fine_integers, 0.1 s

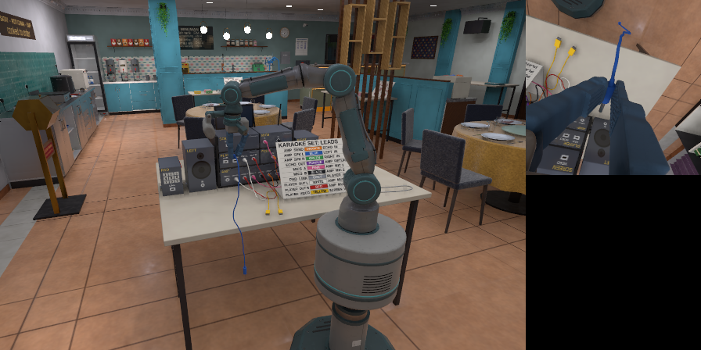R 200 479 1133, 14 2 -99, -14 99 0, 10. Base. Camera -1010 593 1511, 92 -18 -36, -19 -98 -1
20027,47887,113289,-2167,29890,98,982,0,0,0

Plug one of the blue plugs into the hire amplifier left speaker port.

22822,47977,111556,-2141,29645,242,6,3,-15,0
